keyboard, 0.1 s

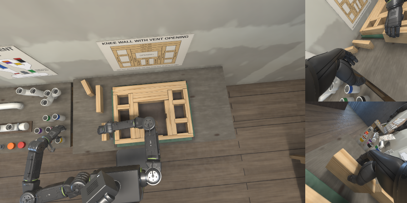R -395 1350 25, 1 100 0, -99 1 -16, 32, tips 14 17 105, 17 61 105, 3 61 105, -11 60 102, -23 59 92. L -658 1211 16, 1 100 0, -39 0 -92, 48, tips 13 -9 104, 18 -70 105, 3 -69 105, -10 -70 102, -23 -72 92. Base. Camera 1460, 0 98 20, 100 0 0

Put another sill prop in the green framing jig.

R> r19 x14
